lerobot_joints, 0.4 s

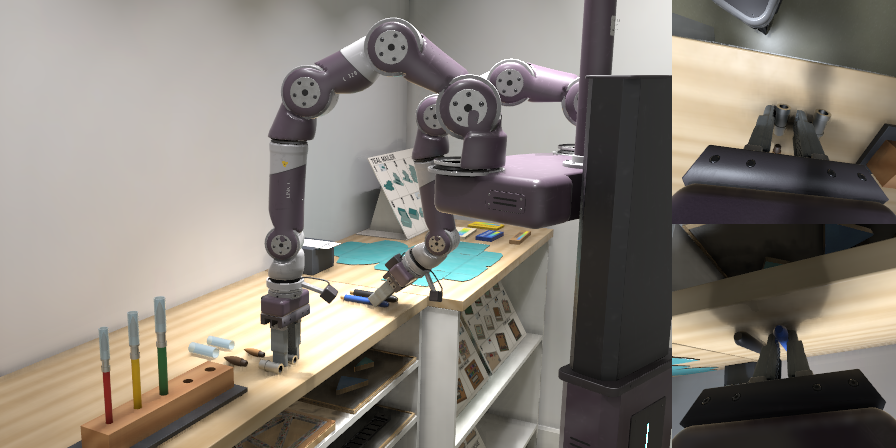R joints -33 77 26 88 12 -55 3, 451 20 880, 67 23 -71, -33 94 0, 14. L joints 39 53 52 72 4 3 -23, 312 392 875, 0 0 -100, -33 94 0, 29. Torso joints 922. Base. Camera -739 1174 1396, 74 -64 -20, -65 -76 0
{"right_j1.pos": -32.8, "right_j2.pos": 76.7, "right_j3.pos": 26.2, "right_j4.pos": 87.6, "right_j5.pos": 11.6, "right_j6.pos": -55.1, "right_j7.pos": 3.0, "right_grip.pos": 15, "left_j1.pos": 39.0, "left_j2.pos": 52.6, "left_j3.pos": 51.8, "left_j4.pos": 72.2, "left_j5.pos": 3.8, "left_j6.pos": 3.2, "left_j7.pos": -23.4, "left_grip.pos": 31, "t1.pos": 921.5, "forward.pos": 0.0, "left.pos": 0.0, "turn_left.pos": 0.0}

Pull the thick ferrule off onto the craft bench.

{"right_j1.pos": -32.7, "right_j2.pos": 76.6, "right_j3.pos": 26.2, "right_j4.pos": 87.6, "right_j5.pos": 11.5, "right_j6.pos": -55.1, "right_j7.pos": 3.0, "right_grip.pos": 28, "left_j1.pos": 38.9, "left_j2.pos": 52.5, "left_j3.pos": 52.1, "left_j4.pos": 72.0, "left_j5.pos": 4.6, "left_j6.pos": 3.2, "left_j7.pos": -24.1, "left_grip.pos": 31, "t1.pos": 921.5, "forward.pos": -0.1, "left.pos": 0.0, "turn_left.pos": 0.0}
